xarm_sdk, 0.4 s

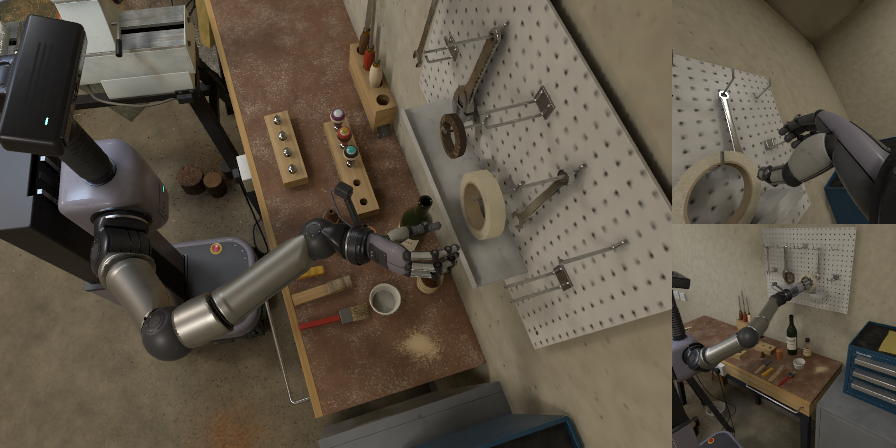R 664 -292 556, 99 16 0, 13 -84 53, 50, tips 13 8 105, 18 70 105, 4 70 105, -11 70 102. Camera 472 -510 1255, 4 35 -94, 99 -13 0
arm.set_servo_cartesian([663.6, -292.3, 555.5, 89.5, -57.9, 99.7])
arm.set_gripper_position(529)
arm.move_thumb(12.7, 7.7, 104.6)
arm.move_index(18.1, 70.5, 105.2)
arm.move_middle(3.6, 70.4, 105.3)
arm.move_ring(-10.7, 69.6, 102.4)

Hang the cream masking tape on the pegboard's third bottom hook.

arm.set_servo_cartesian([642.7, -295.1, 555.7, 89.7, -58.0, 99.7])
arm.set_gripper_position(530)
arm.move_thumb(12.7, 8.1, 104.7)
arm.move_index(18.0, 70.8, 105.2)
arm.move_middle(3.7, 71.0, 105.3)
arm.move_ring(-10.7, 71.3, 102.1)
